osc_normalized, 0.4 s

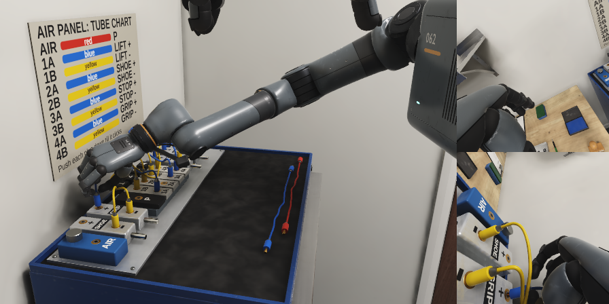R 748 -123 73, 57 -8 -82, 56 77 31, 6, tips 17 30 107, 25 62 109, 6 44 75, -13 40 67. L 421 331 441, 0 0 -100, -100 0 0, 96, tips 17 13 122, 29 -106 123, 6 -107 125, -18 -107 121. Base. Camera 460 652 453, 1 -94 -35, -100 -1 0

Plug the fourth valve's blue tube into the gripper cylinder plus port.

[0.014, -0.017, 0.002, 0.000, 0.001, -0.023, 1.00, 0.000, 0.024, 0.000, 0.000, -0.034, 0.001, 0.000, 0.000, 0.000, 0.000, 0.000, 0.000, 0.000, 0.000, 0.000, 0.000, 0.000, 0.000, -1.00, 0.000, 0.000, 0.000, 0.000, 0.000, 0.000, 0.000, 0.000, 0.000, 0.000, 0.000, 0.000, 0.000, 0.000, 0.000]
